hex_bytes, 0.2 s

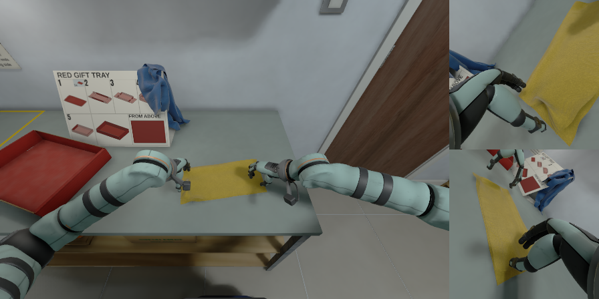R 110 494 323, -16 98 13, -74 -21 64, 29, tips 12 19 105, 17 61 105, 4 60 105. L -139 487 324, 0 100 0, -15 0 -99, 70, tips 13 2 105, 18 -81 106, 3 -81 105. Base. Head 0 36. Camera 1315, 0 73 68, 100 0 0

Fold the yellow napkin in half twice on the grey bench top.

80F7D786D800800800A2F8008008008008008008008008007FF7FC8BD814803692229800800800800800800800800800800800800800800
